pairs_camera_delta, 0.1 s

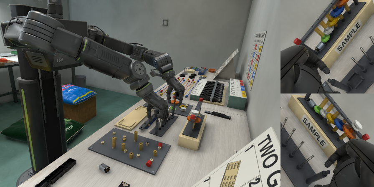R 64 101 688, -6 94 32, 98 11 -15, 22, tips 13 15 104, 13 63 105, 5 36 63, -8 34 56, -18 33 50. L 159 43 847, -5 95 32, -76 -25 60, 23, tips 13 -15 104, 13 -63 105, 5 -36 62, -8 -34 56, -18 -33 50. Base. Camera 377, 6 -94 -33

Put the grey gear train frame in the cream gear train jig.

R: position x=-1 y=+3 z=+2 grip=+1 thumb thumb_x=+0 thumb_y=-1 thumb_z=+0 index index_x=+0 index_y=-1 index_z=+0 middle middle_x=+0 middle_y=+0 middle_z=+0 ring ring_x=+0 ring_y=+0 ring_z=+0 little little_x=+0 little_y=+0 little_z=+0 | L: position x=-1 y=+9 z=+3 rotation rx=+0.0 ry=+0.0 rz=+0.1 grip=-1 thumb thumb_x=+0 thumb_y=+0 thumb_z=+0 index index_x=+0 index_y=+0 index_z=+0 middle middle_x=-1 middle_y=+0 middle_z=+0 ring ring_x=+0 ring_y=+0 ring_z=+0 little little_x=+0 little_y=+0 little_z=+0 | base forward=+0 left=+0 turn_left=+0.0
